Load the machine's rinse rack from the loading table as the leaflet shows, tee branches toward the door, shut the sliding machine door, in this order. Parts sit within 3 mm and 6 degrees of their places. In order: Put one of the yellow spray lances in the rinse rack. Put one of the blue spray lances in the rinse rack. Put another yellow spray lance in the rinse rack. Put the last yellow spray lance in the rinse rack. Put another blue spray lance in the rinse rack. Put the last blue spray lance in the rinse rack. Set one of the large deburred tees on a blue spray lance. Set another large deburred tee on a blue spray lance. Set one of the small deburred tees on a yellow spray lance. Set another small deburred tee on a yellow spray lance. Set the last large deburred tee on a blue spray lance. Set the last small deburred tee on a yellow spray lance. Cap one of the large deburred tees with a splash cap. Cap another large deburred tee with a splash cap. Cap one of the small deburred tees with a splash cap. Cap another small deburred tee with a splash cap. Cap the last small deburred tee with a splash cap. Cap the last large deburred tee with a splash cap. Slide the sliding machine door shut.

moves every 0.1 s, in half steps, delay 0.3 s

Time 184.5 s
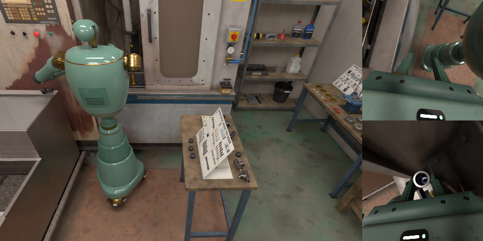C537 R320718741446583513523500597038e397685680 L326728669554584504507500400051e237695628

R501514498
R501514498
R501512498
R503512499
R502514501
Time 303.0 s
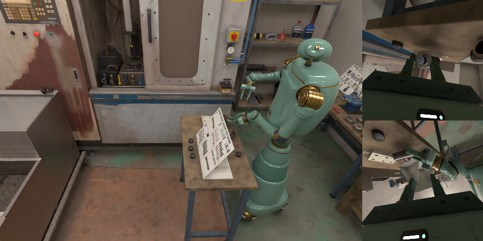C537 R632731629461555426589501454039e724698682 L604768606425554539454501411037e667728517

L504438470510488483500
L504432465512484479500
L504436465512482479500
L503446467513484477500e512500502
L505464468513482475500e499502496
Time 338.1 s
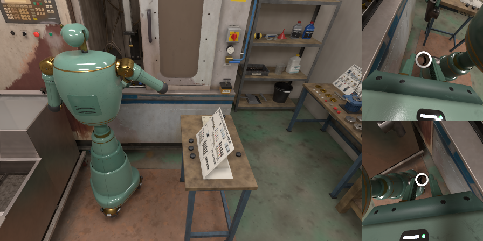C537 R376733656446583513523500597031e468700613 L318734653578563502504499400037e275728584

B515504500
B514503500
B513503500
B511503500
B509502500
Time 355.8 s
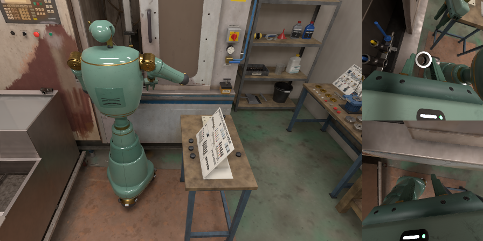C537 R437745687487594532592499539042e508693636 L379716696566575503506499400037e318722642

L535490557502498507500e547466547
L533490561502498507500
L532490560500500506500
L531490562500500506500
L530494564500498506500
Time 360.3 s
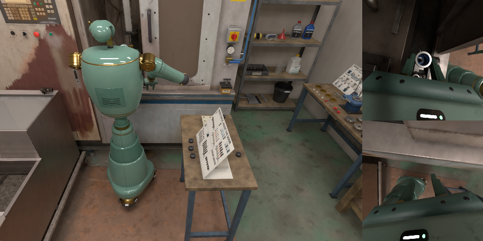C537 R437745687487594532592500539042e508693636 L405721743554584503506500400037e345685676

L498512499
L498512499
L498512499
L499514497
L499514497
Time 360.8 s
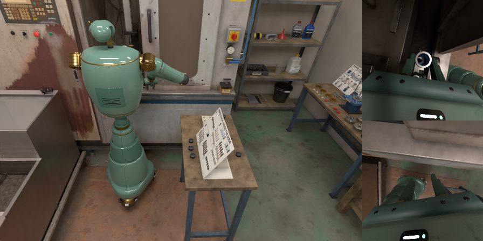C537 R437745687487594532592500539042e508693636 L405724743554584503506500400037e345686676

L498514499
L500512500
L501512498
L499514497
L496514499
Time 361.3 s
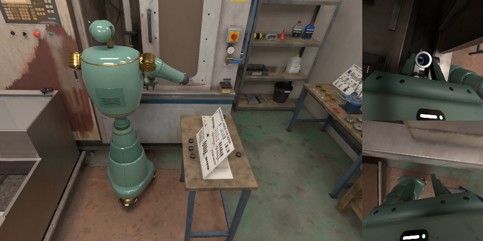C537 R437745687487594532592500539042e508693636 L405727743554584503506500400037e345686676

L498514499
L498514499
L500514500
L498514499
L499512497
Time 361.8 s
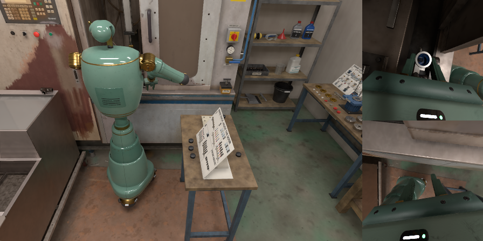C537 R437745687487594532592500539042e508693636 L405730743554584503506500400037e345687676

L498512499
L500514500
L500514500
L498514499
L499512497
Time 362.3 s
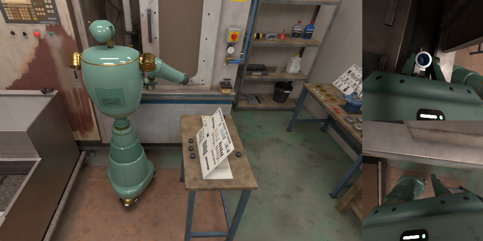C537 R437745687487594532592500539042e508693636 L404733743554584503506500400037e346686675

L501512498
L501514498
L498514499
L498514499
L498512499
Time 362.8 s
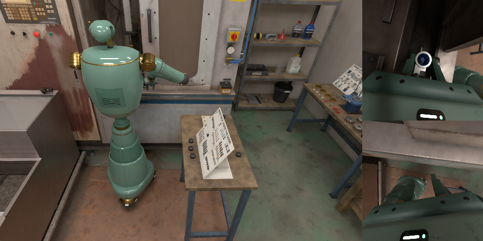C537 R437745687487594532592500539042e508693636 L405736743554584503506500400037e346686676

L499514497
L499514497
L499514497
L498514499
L500512500
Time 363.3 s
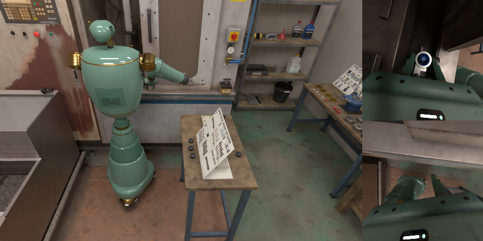C537 R437745687487594532592500539042e508693636 L404740743554584503506500400037e347686676

L499510497
L499508497
L499508497
hold
hold
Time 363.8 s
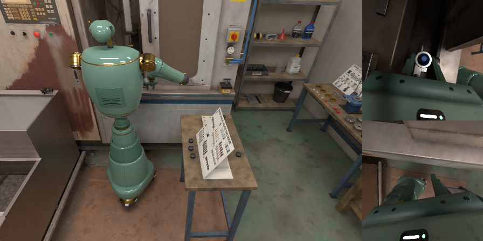C537 R437745687487594532592500539042e508693636 L404742743554584503506500400037e347685676

L500500500
hold
hold
hold
L500502500501500498514
L500504500500500500513
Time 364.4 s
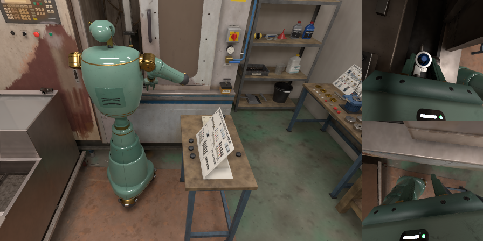C537 R437745687487594532592500539042e508693636 L404742743554584503506500400037e348684676

L498504499500500500500
L499506497
hold
hold
hold
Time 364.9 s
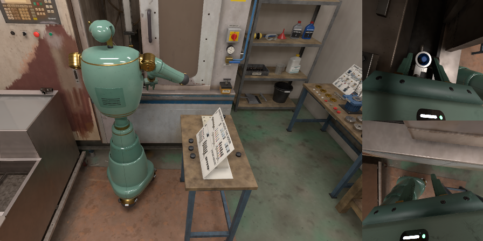C537 R437745687487594532592500539042e508693636 L405742743555584504506500400050e348684676

L501500498
L503492499499500502500
L503472499
L503454499
L497448490500496500500
L493448478497492501500
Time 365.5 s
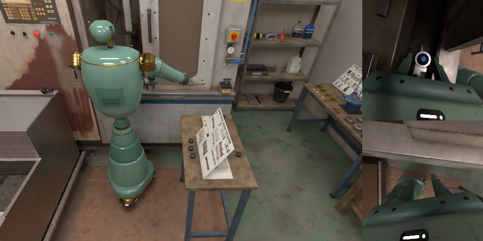C537 R437745687487594532592500539042e508693636 L405741743554584503506500400050e347685676

L486460457497486503500
L484472439497480503500
L481482429496476505500
L479488429494474504500
L471498432494474504500
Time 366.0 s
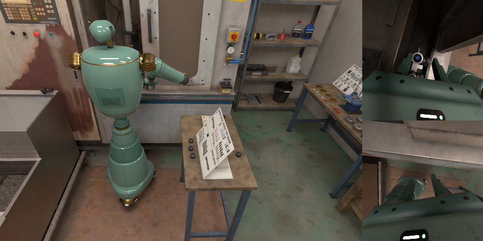C537 R437745687487594532592500539042e508693636 L404728740553585505510500401050e344694672

L464504434494476504500
L455510437494476506500
L449514439494476506500
L447520441494476504500
L449522441494476504500
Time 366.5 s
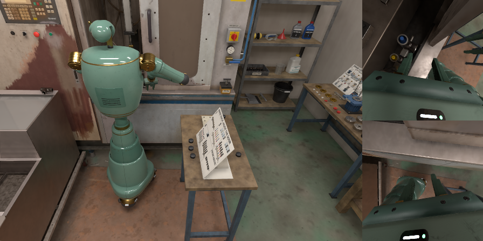C537 R437745687487594532592500539042e508693636 L397723720547587516535498407050e338711658

L449520439494476506500
L448518439494476506500e476528447
L444522444494476504500
L439524451496474505500e452518457
L432528463495474507500e432510469
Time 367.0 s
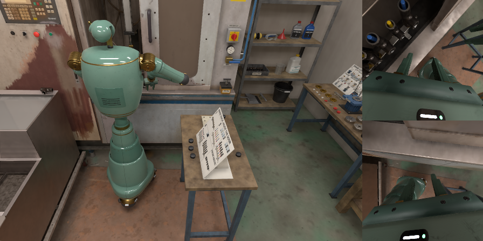C537 R437745687487594532592500539042e508693636 L383725704539589522556496417050e330721645

L427532472494474506500
L425534473494474506500
L425534473494474506500
L426534476494472504500e463506449
L425532478496472505500
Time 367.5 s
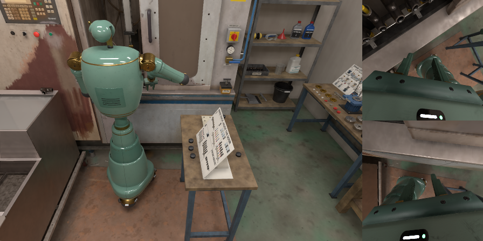C537 R437745686487594532592500539042e508693636 L369729693530592527572497431050e317725632

L425532478495472507500
L425534479495472507500
L433532480496476505500
L442528484496480505500e480496461
L460520488497486503500
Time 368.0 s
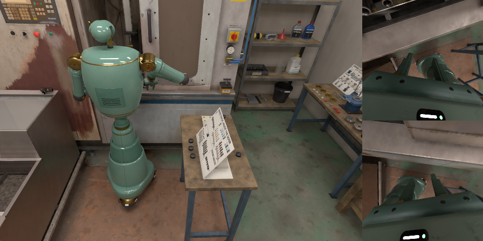C537 R437745686487594532592500539042e508693636 L347737686517594529589498454050e306726619

L477514492499492504500
L491510497499496502500
L496506499
hold
hold
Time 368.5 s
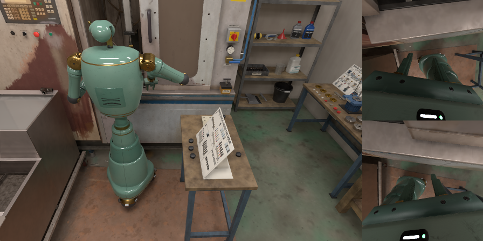C537 R437745686487594532592500539042e508693636 L334742682509595528595500469050e300725610

hold
B497498494
B492496483
B487493470
L503504497 B482490459
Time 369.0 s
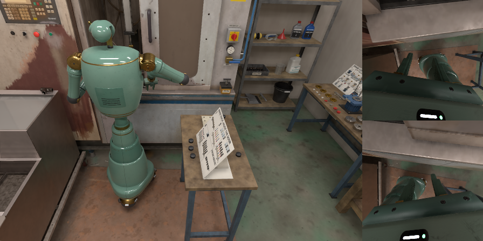C537 R437745686487594532592500538042e508693636 L334742682509596528595500470050e300725609

B477487449
B472485440
B469484432
B466483426
B464482423
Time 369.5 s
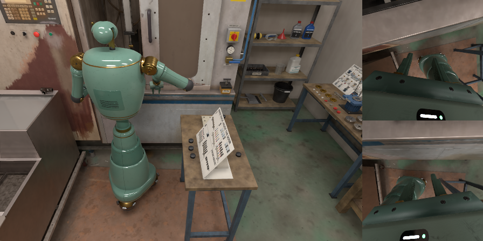C537 R453745669492594533597500525042e515693613 L351742679513596526590500456050e306725612

B464482422
B465482423
B466483426
B468484431
B471485438
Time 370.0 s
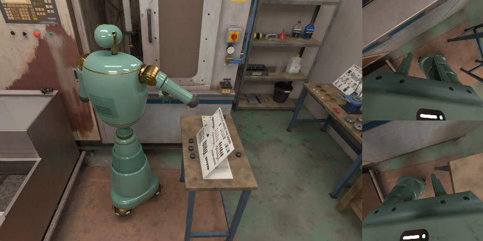C537 R478745629501594535600500497042e522693559 L382742667520596522574500433050e320725615

B476487447
B480489457
B485492468
B491495480
B497498491
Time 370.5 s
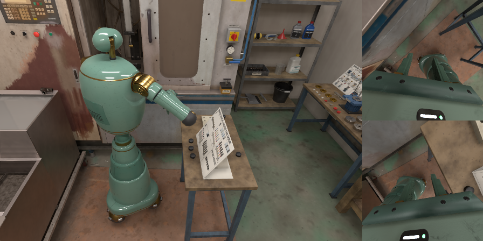C537 R488745591509594534597500474042e515693511 L404742650524595517557500418050e332725614

B500498492
B502496485
B504493474
L501504496 B505490463
B506487453
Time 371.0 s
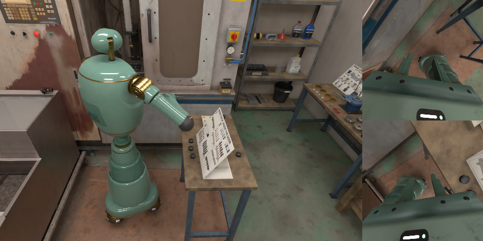C537 R490745582512594533595499468042e510693497 L410742647526596515552500414050e336725614

B507485445
B508483437
B508481430
B508480426
B509479422
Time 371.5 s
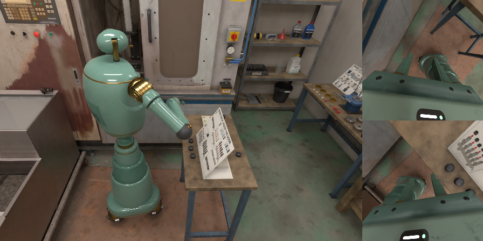C537 R501745564517594530588499453042e507693479 L432742641528596511537500407050e352725620

B509479420
B509478420
B509478421
B509480424
B508481429
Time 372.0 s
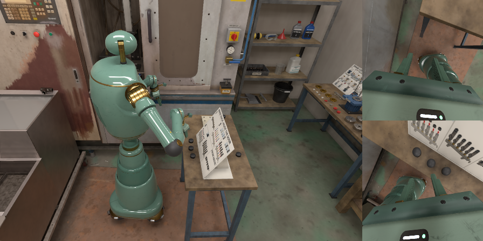C537 R511745530525594524571500430042e493693448 L467742623529596502509500400050e384725626

B508482435
B507484442
B506487450
B505489459
B504492469
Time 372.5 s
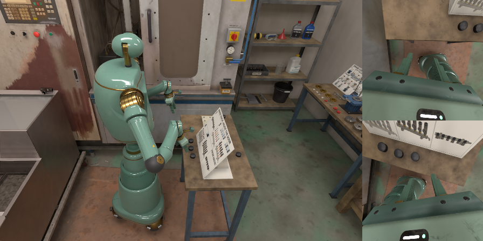C537 R511745497530594517550500413042e472693421 L493742598529596495482500402050e415725623

B502495481
B501498492
hold
hold
hold
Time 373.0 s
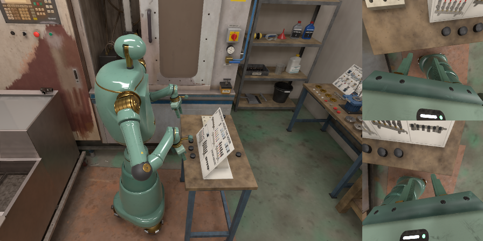C537 R509745482532594513540500408042e459693411 L503742585528596491471500404050e430725618

hold
R502504505500500500508 L502506494
R506508513 L507510487
R512516526500498500500 L514518478500502500500
R518524538500496500500 L523526466501504498500
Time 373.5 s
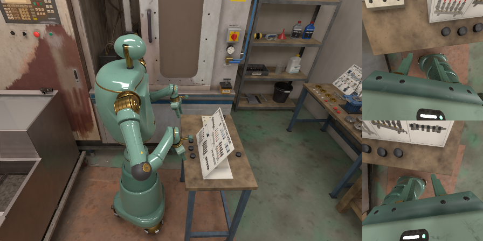C537 R509745482532594513539500408042e458693411 L503742585528596491471500404050e430725618

R524528547500496500500 L527530454499504497500
R528528552500496500500 L529532449499504497500
R529528557500496500500 L530532447499504497500
R527530556501496498500 L532532446499504497500
R526530558501496498500 L532534446499504497500
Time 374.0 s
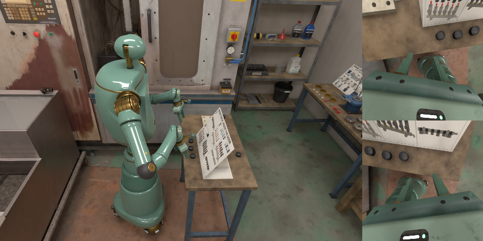C537 R513749492531594514542500409050e463700418 L508747577529595490468500405050e434726614

R526532558500496500500 L530534445499504497500
R529532557500496500500 L532534446499504497500
R527530554501496498500 L533536450499504497500
R524536545 L527544459499504497500
R520546533502498501500 L523552470
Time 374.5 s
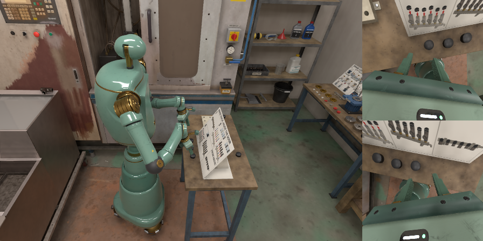C537 R521756507531594515545499411050e471709433 L517755562530595489465500406050e442727606

R515552516 L519554483499502497500
R513552505 L515552495
R509540499501500498500 L508540501
R504526499 L504526501
R503516499 L502516501
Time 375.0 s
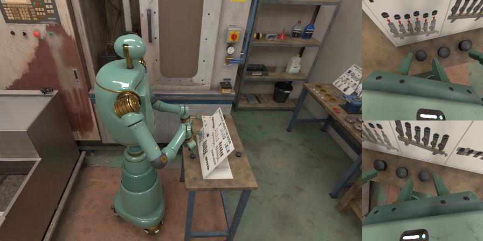C537 R526766516530594516547500412050e474713444 L524766554531594488462500407050e449726602

hold
hold
R498504499
hold
R498508499
L500508500
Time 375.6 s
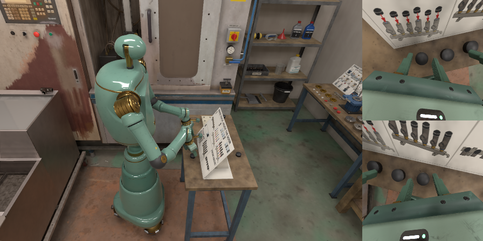C537 R528770516531594516547500412050e474714446 L525770554531594488462500407050e450726603

R499512502 L500512500
R499516502 L500514500
R498516499 L497516501
R498516499 L497518501
R498516499 L498518499
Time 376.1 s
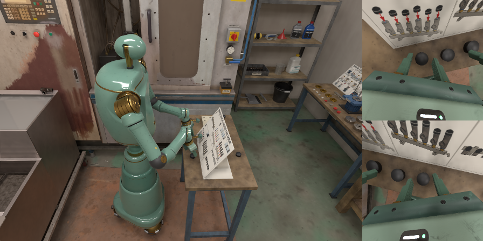C537 R528771516531594516547500412050e473714446 L525771554531594488462500407050e450726603

R499518502 L500516500
R499518502 L500514500
R500518500 L499516502
R500516500 L499516502
R500516500 L498516499
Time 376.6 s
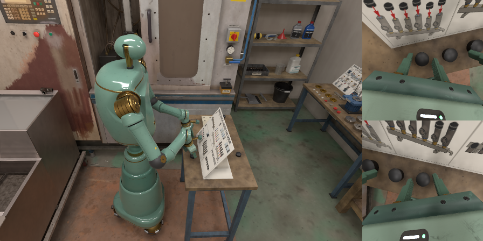C537 R527775516531594516547500412050e473715446 L525774554531594488462500407050e449726604

R500516500 L498516499
R500516500 L498516499
R499512502 L500514500
R500510500 L500510500
L500508500
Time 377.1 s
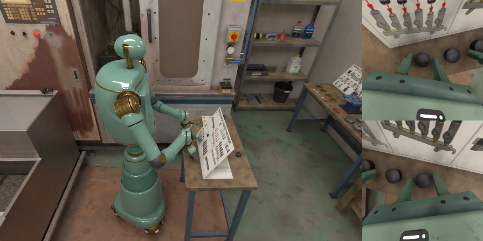C537 R527778516531594516547500412050e472715447 L525777554531594488463500407050e449726604

hold
hold
R498504499500500500460 L500504500498500499460
R498504499500500500460 L500504500498500499460
R500506500500500500460 L498506499500500500462
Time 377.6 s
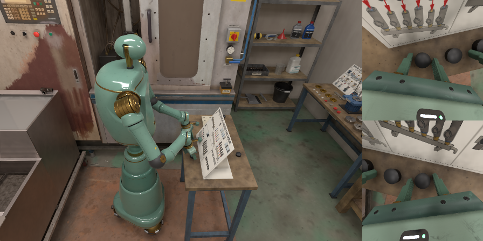C537 R527779516531594516547500412050e472715448 L525778554531594488462500407050e449726604

R500506500498500499490
R499506502500500500490
R499506502500500500490
R500506500
hold
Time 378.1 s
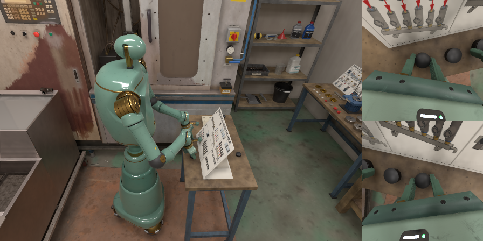C537 R527778516531594516547499412037e472716448 L525778554531594487462500407037e449726604

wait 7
R500504500 L500502500
R500498500 L500496500
R500488500 L500488500
R500482500 L500484500
R500478500 L500480500
R498480499 L500480500
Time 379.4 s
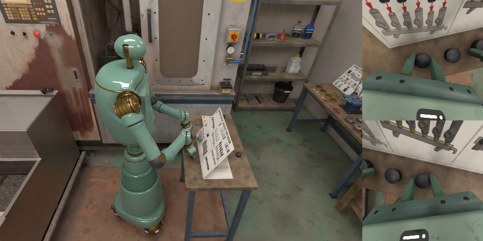C537 R527777516531594516547499412037e472716448 L525777554531594487462500407037e449726604

R500486500 L500486500
R500494500 L500494500
R500500500 L500500500
hold
hold
